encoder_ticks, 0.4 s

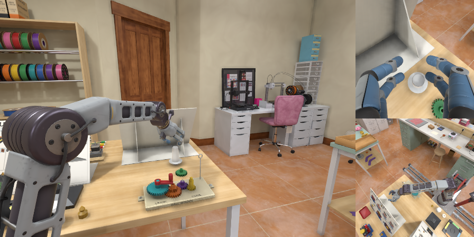R joints 39 13 86 0 35 91, 841 -435 128, 55 -45 -70, -63 -77 0, 43, tips 18 -29 147, 18 30 147, -18 29 147, -18 -29 147. Torso joints 99. Camera 31 -253 424, 95 -23 -22, -24 -97 -2
2492,2194,3029,2045,2451,3078,43,18,-29,147,18,30,147,-18,29,147,-18,-29,147,99

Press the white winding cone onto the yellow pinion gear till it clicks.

2500,2189,3053,2056,2430,3065,43,18,-29,147,18,30,147,-18,29,147,-18,-30,147,99
